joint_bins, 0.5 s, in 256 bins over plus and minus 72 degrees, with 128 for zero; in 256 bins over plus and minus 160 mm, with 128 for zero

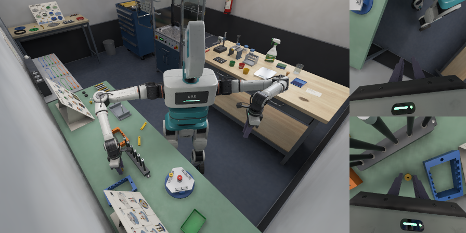R joints 107 80 -125 100 -90 71 -70, 396 -467 878, 0 0 -100, 100 0 0, 37. L joints 131 66 -108 119 -66 100 128, 355 294 1113, 0 0 -100, -97 26 0, 28. Torso joints 399. Base. Camera 997 -174 1935, -70 6 -71, 8 100 0

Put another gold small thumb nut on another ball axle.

128 128 128 128 128 128 128 0 128 128 128 128 128 128 128 55 128 128 128 128
